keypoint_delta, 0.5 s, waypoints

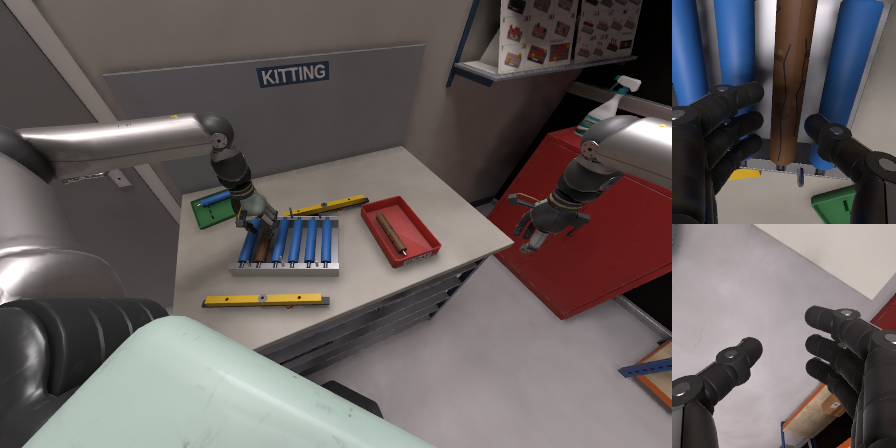R 524 492 376, 9 100 3, 56 -8 83, 32, tips 0 -26 145, 23 24 146, 0 24 146, -23 24 147. L -231 527 451, 7 100 0, -100 7 0, 31, tips 0 25 144, 23 -23 147, 0 -24 146, -23 -24 147. Base. Head 23 48. Camera 1480, 0 74 67, 100 0 0

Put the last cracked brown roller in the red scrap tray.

R500500500501500500501500500t500500500i500500500m500500500r500500500 L499544500497500500506499500t500500500i500501500m500501500r500501500 B500500500
